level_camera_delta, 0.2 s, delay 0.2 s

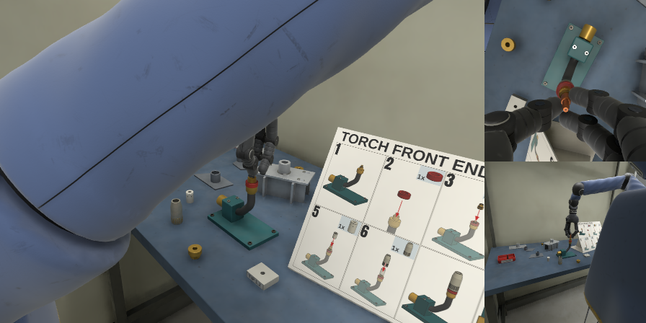R 36 319 697, 0 100 -1, 47 0 88, 0, tips 0 -14 177, 15 13 179, -15 4 176. Camera 495, 1 41 91, 100 -2 0

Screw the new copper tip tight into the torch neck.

R499500500500502500514t500494500i500505500m500512501
